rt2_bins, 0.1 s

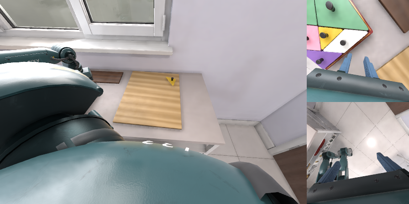R 287 -385 309, 0 0 -100, 0 -100 0, 110. L 193 599 104, 2 5 -100, 91 -42 -1, 36. Base. Head 40 50. Camera 88 50 523, 49 41 -77, 64 -77 0

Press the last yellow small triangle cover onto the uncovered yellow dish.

0 128 128 128 128 128 128 0 141 121 128 129 128 124 171 128 128 128 128 128
